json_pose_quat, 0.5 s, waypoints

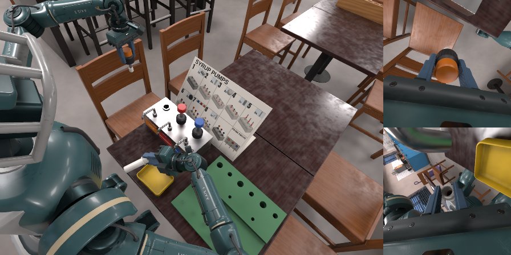R 289 -60 138, -36 80 -49, 3 -51 -86, 24. L 482 283 306, 1 -5 -100, -98 -18 0, 44. Base. Camera 122 -376 850, 45 35 -82, 69 -72 7
{"right": {"position": [0.289, -0.060, 0.138], "rotation": [0.484, -0.856, -0.105, 0.149], "gripper": 0.024}, "left": {"position": [0.482, 0.283, 0.306], "rotation": [0.017, 0.769, -0.639, 0.018], "gripper": 0.044}, "base": [0.000, 0.000, 0.000]}

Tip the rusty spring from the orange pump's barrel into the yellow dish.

{"right": {"position": [0.289, -0.060, 0.129], "rotation": [0.490, -0.852, -0.092, 0.159], "gripper": 0.015}, "left": {"position": [0.481, 0.283, 0.306], "gripper": 0.033}}
